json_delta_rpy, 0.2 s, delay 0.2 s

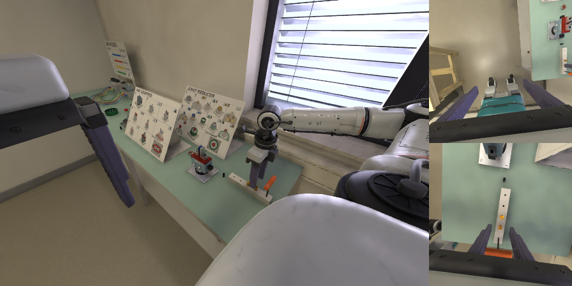R 274 -490 79, 0 0 -100, -2 -100 0, 50. L 304 -25 363, 0 0 -100, 0 -100 0, 128. Base. Head -50 35. Camera 127 -67 543, 53 -63 -57, -77 -64 0

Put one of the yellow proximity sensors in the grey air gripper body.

{"right": {"grip": 0.20}}
